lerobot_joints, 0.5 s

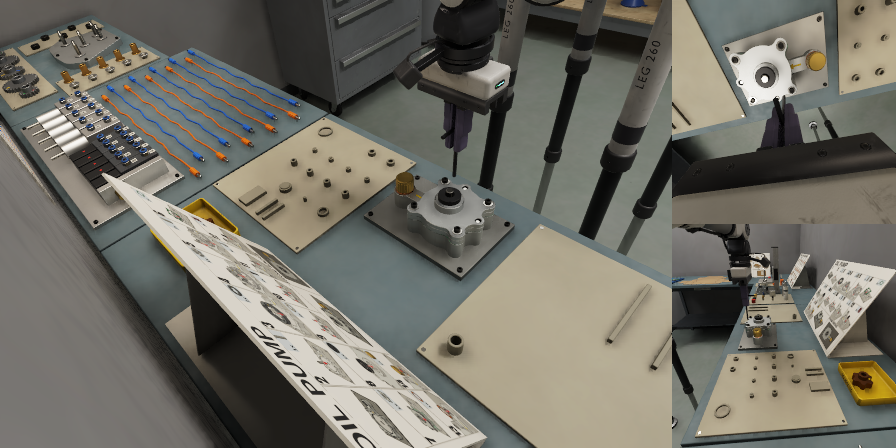R joints 47 105 -80 136 -73 86 79, 540 129 140, 0 0 -100, 17 -99 0, 4. Torso joints 584. Base. Camera 923 521 527, -28 -65 -71, -85 51 -13
{"j1.pos": 47.2, "j2.pos": 104.7, "j3.pos": -80.1, "j4.pos": 135.6, "j5.pos": -72.6, "j6.pos": 86.1, "j7.pos": 79.2, "grip.pos": 4, "t1.pos": 584.5, "forward.pos": 0.0, "left.pos": 0.0, "turn_left.pos": 0.0}

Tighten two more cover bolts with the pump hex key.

{"j1.pos": 45.5, "j2.pos": 102.8, "j3.pos": -79.2, "j4.pos": 135.4, "j5.pos": -73.2, "j6.pos": 88.2, "j7.pos": 61.2, "grip.pos": 0, "t1.pos": 584.5, "forward.pos": 0.0, "left.pos": 0.0, "turn_left.pos": 0.0}
